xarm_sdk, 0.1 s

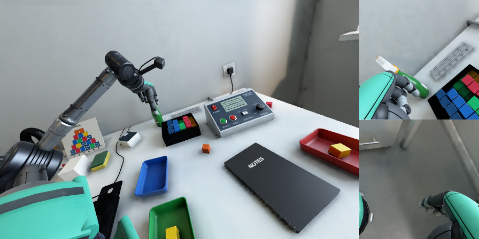R 168 -340 517, -33 0 -94, 94 0 -33, 96, tips 15 -12 123, 21 106 124, 4 106 125, -13 107 122, -28 104 102. L 457 522 937, 6 7 -100, -66 -75 -9, 51, tips 15 -1 124, 15 -90 126, 6 -44 75, -10 -40 66, -22 -39 60. Base. Head 48 15. Camera 232 69 1118, 50 72 -48, 69 -67 -28
right.set_servo_cartesian([167.9, -340.4, 516.7, -160.6, -0.2, 90.1])
right.set_gripper_position(850)
right.move_thumb(15.0, -12.0, 123.1)
right.move_index(21.1, 105.7, 124.2)
right.move_middle(3.9, 106.2, 125.3)
right.move_ring(-12.5, 106.7, 121.6)
right.move_little(-28.2, 104.4, 102.2)
left.set_servo_cartesian([457.0, 522.1, 937.2, -175.0, 0.0, -41.3])
left.set_gripper_position(448)
left.move_thumb(15.3, -1.3, 124.4)
left.move_index(15.5, -90.1, 125.5)
left.move_middle(6.0, -43.6, 74.7)
left.move_ring(-9.5, -40.5, 66.3)
left.move_little(-21.7, -38.9, 59.6)
base.move(0.0, 0.0, 0.0)
head.move(47.9, 15.0)

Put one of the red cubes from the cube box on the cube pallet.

right.set_servo_cartesian([167.9, -340.5, 516.7, -160.6, -0.2, 90.1])
right.move_thumb(14.9, -11.9, 123.1)
left.set_servo_cartesian([470.3, 521.0, 928.6, -175.0, 0.0, -49.8])
left.set_gripper_position(326)
left.move_thumb(15.3, -14.6, 124.3)
left.move_index(15.4, -81.8, 125.1)
left.move_middle(6.0, -43.5, 74.6)
left.move_ring(-9.5, -40.5, 66.2)
left.move_little(-21.3, -38.5, 60.3)
head.move(47.8, 15.1)
